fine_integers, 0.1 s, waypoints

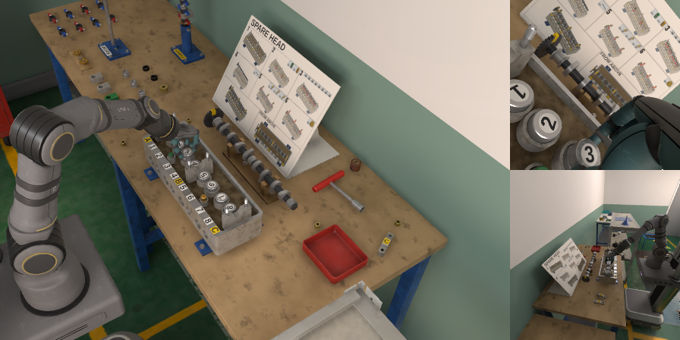R 483 166 119, 0 0 -100, 100 1 0, 15, tips 13 20 104, 12 57 105, 6 38 53. Base. Camera 67 -782 1101, 39 58 -72, 84 -54 2
48268,16563,11930,22134,22294,79,1454,1251,2039,10440,1237,5704,10510,557,3802,5271,0,0,0

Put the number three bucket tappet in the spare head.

48293,16569,11333,22124,22288,-58,105,1366,3671,10024,1490,4092,10026,559,3805,5316,-21,-44,0
